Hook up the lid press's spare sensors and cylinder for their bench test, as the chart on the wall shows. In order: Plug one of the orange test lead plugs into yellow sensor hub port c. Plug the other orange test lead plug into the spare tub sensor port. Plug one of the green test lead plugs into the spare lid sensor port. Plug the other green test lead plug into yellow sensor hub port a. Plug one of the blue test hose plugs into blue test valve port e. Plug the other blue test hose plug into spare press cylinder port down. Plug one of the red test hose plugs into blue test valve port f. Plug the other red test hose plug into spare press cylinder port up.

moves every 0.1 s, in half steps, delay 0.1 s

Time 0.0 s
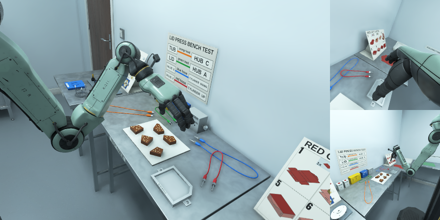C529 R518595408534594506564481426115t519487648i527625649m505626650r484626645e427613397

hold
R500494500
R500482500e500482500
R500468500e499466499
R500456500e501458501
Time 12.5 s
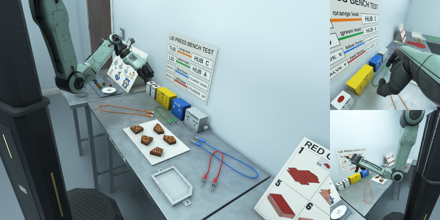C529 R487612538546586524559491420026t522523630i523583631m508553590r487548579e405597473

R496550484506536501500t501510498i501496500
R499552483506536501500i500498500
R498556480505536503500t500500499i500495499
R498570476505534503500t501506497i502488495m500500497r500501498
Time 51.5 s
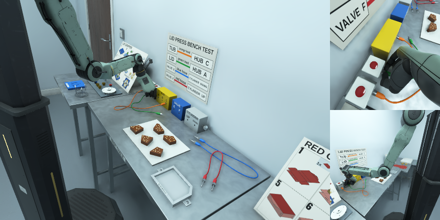C529 R492654574510585551553539425000t520542629i524567632m508554576r486551567e420590494

hold
hold
hold
hold
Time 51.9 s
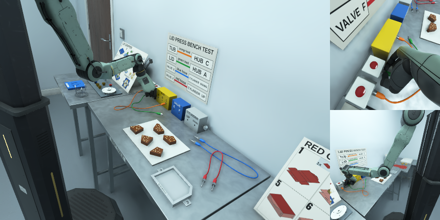C529 R492654574510585551553539425000t520542629i524567632m508554576r486551567e420590494

R504496505t505525484i506474480
R501498503t505522487i505477484m500501499
R494498499t504519489i504480486
R487498494t504517491i504482488
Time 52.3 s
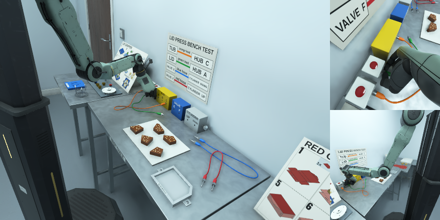C529 R492654574511585552554539425000t521542629i525568632m508555575r486551567e419590493

R481500489t503515492i503483489
R474500484t502514492
R473500483i503485490
R476500485t500513493
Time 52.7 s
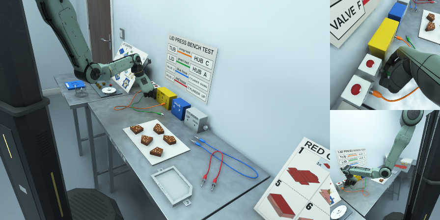C529 R488654572510585552554539425000t523542629i525567632m508555575r486551567e417592490

R486500489t500511494i502487492
R491502495t499507496i501491494
Rt499505497i501492496
hold
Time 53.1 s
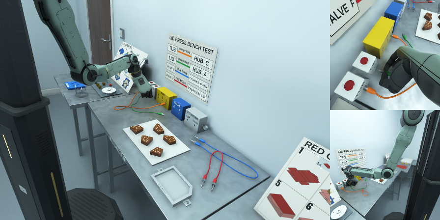C529 R486654571511585552554539425000t523541629i524567632m508555575r486551567e415593488

hold
hold
hold
hold
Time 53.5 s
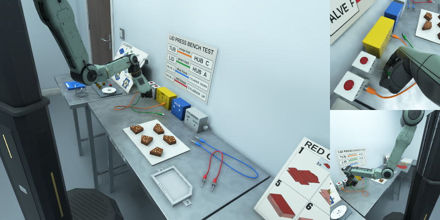C529 R486654570511585552554539425001t522541629i524567632m508555575r486551567e415593488

hold
hold
hold
hold
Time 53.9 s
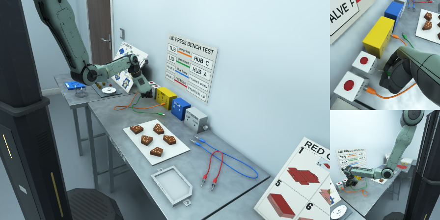C529 R486654570511585552554539425001t522541629i524567632m508555575r486551567e415593488

R505500503499504502500
R512500507499508502500t499506497i501494496
R515498509
R515498509500502500500
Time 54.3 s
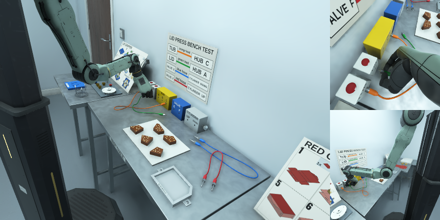C529 R488654572512585551551539423001t522541629i524567632m508555575r486551567e417591491

R512500507t499505498
R509500505i501494497m500499501
R505500503
hold
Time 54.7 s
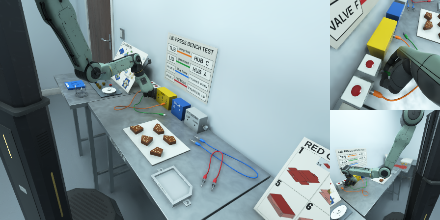C529 R490654573512585551550539423000t521541629i524567632m508554576r486551567e419591493

hold
Rt500506497i501493496
Rt501507497i502492496
Rt501508496i502491495
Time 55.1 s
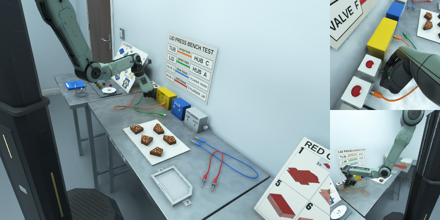C529 R490654573512585551550539423000t521541629i524567632m508554576r486551567e419591493

R502498501t501515492i503485491m500500501r500500502
R504498505t503523486i505477484m500500502
R507498507t504528483i506474480m500500501r500500501
R511496509i505473479m500500499r500500499
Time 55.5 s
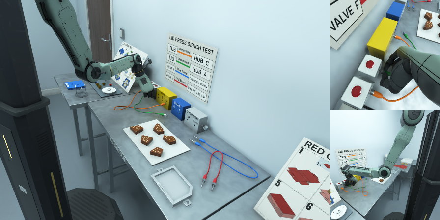C529 R490654573512585551550539423000t521542629i525567632m508554578r486551569e419591493

R513496510t505528483i507472479
R514496511
R516494512i507472478
R518496513
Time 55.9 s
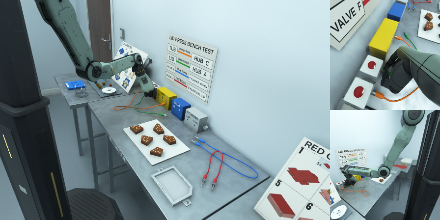C529 R491654574512585551550539423000t519543629i524568633m508554576r486551568e420590494

hold
R517496510
hold
R510494506
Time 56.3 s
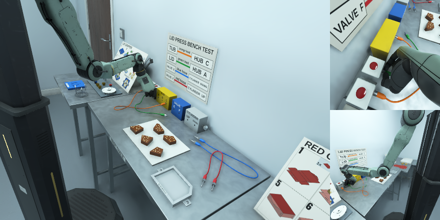C529 R492653574512585551550539423000t518543629i524568633m508554576r486551568e420589495

R509492508
R508494510
hold
R508496510
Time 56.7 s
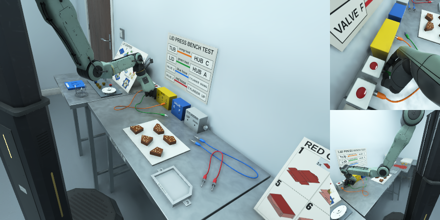C529 R492653574512586550550539423000t519543629i524568633m508554576r486551568e421589495

R508498510
R509500508
hold
R510498506
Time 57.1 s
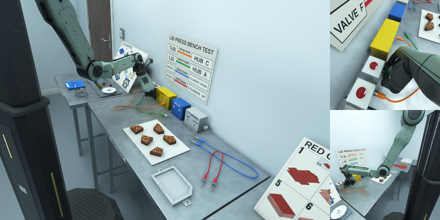C529 R492653574512585551550539423000t519543629i524568633m508554576r486551568e421589495

R510496506
hold
hold
hold
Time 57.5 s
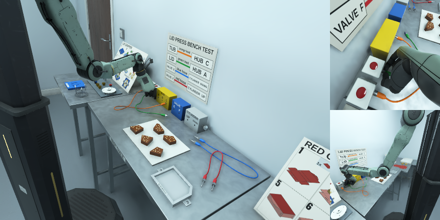C529 R492653574512585551550539423000t519543629i524568633m508554576r486551568e421589495

hold
hold
hold
hold
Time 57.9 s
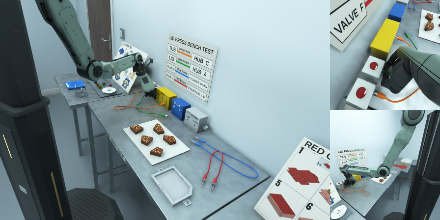C529 R492653574512585551550539423000t519543629i524568633m508554576r486551568e421589495

hold
hold
hold
hold
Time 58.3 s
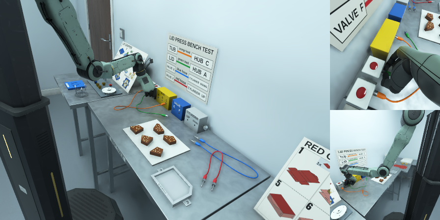C529 R492653574512585551550539423000t519543629i524568633m508554576r486551568e421589495

hold
hold
hold
hold
